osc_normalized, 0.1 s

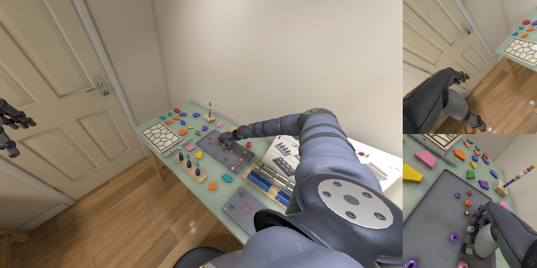R 550 -470 2, 0 0 -100, 100 8 0, 13, tips 17 27 107, 17 67 108, 6 44 74, -10 40 66, -21 39 59. L 549 217 439, 0 0 -100, -100 0 0, 96, tips 15 12 123, 21 -106 124, 4 -106 125, -13 -107 122, -28 -104 102. Base. Head -31 44. Camera 121 -42 669, 62 -37 -69, -51 -86 0

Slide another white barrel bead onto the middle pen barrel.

[0.000, 0.000, 0.000, 0.000, 0.000, 0.000, 0.84, 0.006, 0.031, 0.000, 0.007, -0.031, 0.000, 0.000, 0.000, 0.000, 0.000, 0.000, 0.000, 0.000, 0.000, 0.000, 0.000, 0.000, 0.000, 0.000, 0.000, 0.000, -1.00, 0.000, 0.000, 0.000, 0.000, 0.000, 0.000, 0.000, 0.000, 0.000, 0.000, 0.000, 0.000, 0.000, 0.000, 0.000, 0.000, 0.000, 0.000, 0.000, 0.000]
